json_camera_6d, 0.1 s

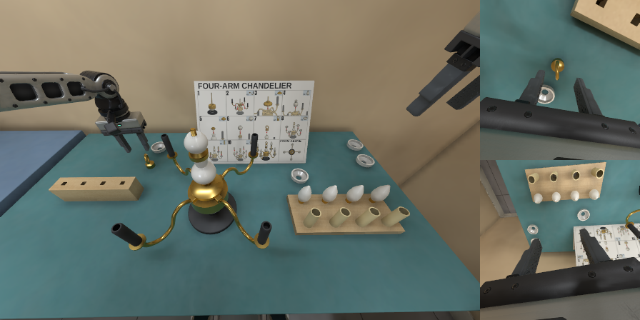R 318 -90 256, 4 55 84, -98 16 -6, 64. L -353 -43 554, -1 69 72, -99 11 -12, 50. Base. Head 0 46. Camera 475, 0 -70 -72
{"right": {"position": [0.318, -0.090, 0.256], "rotation": [0.173, 0.822, -0.542, -0.984, 0.164, -0.064], "gripper": 0.064}, "left": {"position": [-0.353, -0.043, 0.554], "rotation": [0.163, 0.713, -0.682, -0.987, 0.113, -0.118], "gripper": 0.050}, "base": [0.000, 0.000, 0.000], "head": [-0.001, 0.800]}

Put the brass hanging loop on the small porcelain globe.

{"right": {"position": [0.346, -0.091, 0.256], "rotation": [0.320, 0.783, -0.533, -0.945, 0.306, -0.116], "gripper": 0.064}, "left": {"position": [-0.353, -0.040, 0.572], "rotation": [0.315, 0.680, -0.662, -0.949, 0.225, -0.221], "gripper": 0.050}, "base": [0.000, 0.000, 0.000], "head": [0.001, 0.797]}
